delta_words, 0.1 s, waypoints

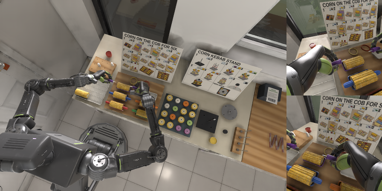R -53 1050 343, -49 85 17, 31 -1 95, 9, tips 16 34 124, 24 60 125, 7 56 125, -11 43 56, -22 42 51. L -248 1049 401, 51 85 -15, -31 1 -95, 12, tips 16 -34 124, 24 -62 125, 6 -60 125, -10 -43 56, -22 -42 51. Base. Camera 1159, 0 96 26, 100 0 0

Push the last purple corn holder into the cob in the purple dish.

R near 1 tipaway 0 close 9t503512496i498492498m500497498r501500500l501499501 L right 0 tipleft 1 close 12t502488496i499506498m500505498r500500500l500500499 B500500500
